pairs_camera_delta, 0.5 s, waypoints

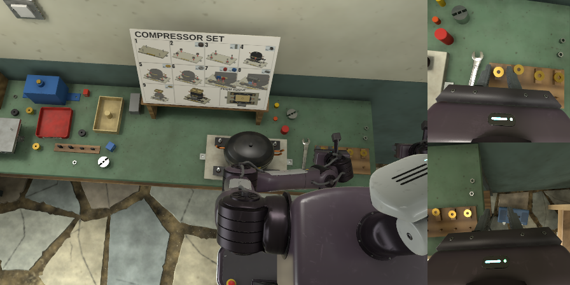R 653 20 1303, 6 -9 99, 100 3 -6, 38. L 402 25 1368, 3 -28 96, 100 5 -1, 34. Base. Camera 1339, 0 -32 -95

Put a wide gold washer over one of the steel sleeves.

R: position x=+0 y=+0 z=+0 | L: position x=+0 y=+2 z=+6 rotation rx=+0.0 ry=+0.0 rz=+0.0 | base forward=+0 left=+0 turn_left=+0.0
